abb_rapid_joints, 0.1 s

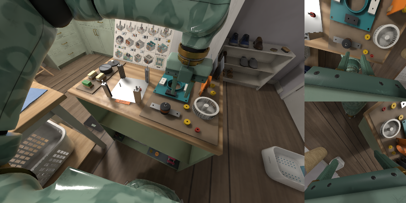R joints 150 67 -108 108 -120 142 -163, 419 -360 1113, 0 0 -100, 50 87 0, 110. L joints 129 10 -100 95 146 -100 106, 450 -14 1009, 0 1 -100, -12 -99 -1, 34. Torso joints 233. Base. Head 14 51. Camera 187 18 1261, 61 16 -78, 25 -97 0
T_ROB_R: MoveAbsJ [150.4,67.4,-107.6,108.0,-119.7,141.7,-163.0], vmax, fine, tool0;
T_ROB_R: g_MoveTo 110.0;
T_ROB_L: MoveAbsJ [128.6,9.7,-100.5,95.4,145.6,-99.5,105.6], vmax, fine, tool0;
T_ROB_L: g_MoveTo 34.0;
Set_torso [233.2];
Set_base [0.0,0.0,0.0];
Set_head [14.3,50.8];

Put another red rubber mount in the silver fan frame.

T_ROB_L: MoveAbsJ [129.7,3.5,-100.3,93.9,145.8,-96.5,110.9], vmax, fine, tool0;
T_ROB_L: g_MoveTo 31.0;
